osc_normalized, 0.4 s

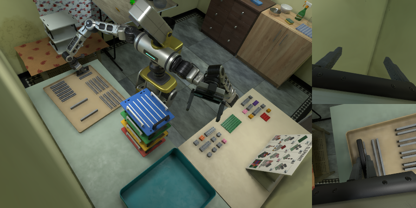R 281 -542 42, -42 3 -91, 9 100 0, 11. L 393 490 652, 93 34 -17, -34 94 0, 110. Base. Camera 875 558 1268, -51 -30 -81, -64 76 12

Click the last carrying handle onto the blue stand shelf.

[0.000, 0.000, 0.118, 0.000, 0.000, 0.000, 1.00, 0.000, 0.000, 0.000, 0.000, 0.000, 0.000, -1.00, 0.000, 0.000, 0.000]
